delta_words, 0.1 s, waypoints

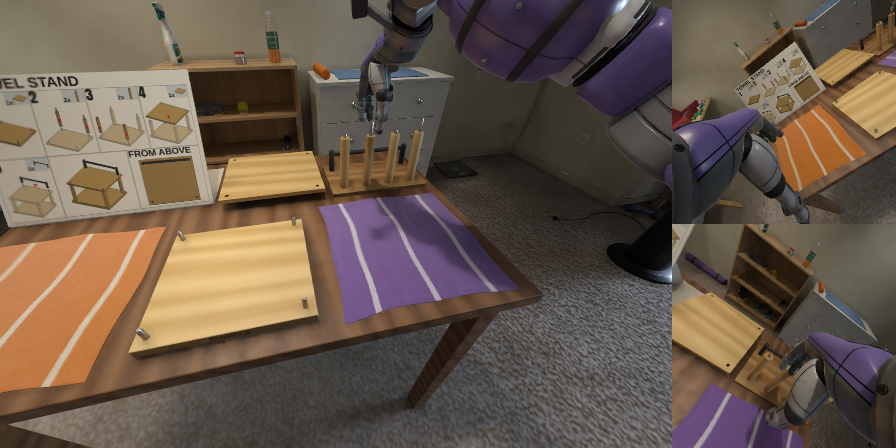R 68 143 478, 0 100 -1, -21 1 98, 60, tips 15 9 124, 24 84 126, 6 84 125, -10 40 66. L -454 56 23, 0 100 0, 21 0 -98, 96, tips 15 12 123, 21 -106 124, 4 -106 125, -13 -107 122. Base. Head -12 40. Camera 348, 0 64 77, 100 0 0

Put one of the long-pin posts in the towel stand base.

R right 11 down 10 away 58 tipaway 0 open 1t500500500i499499500m500500500r500500500 L right 0 B500500500 E505500
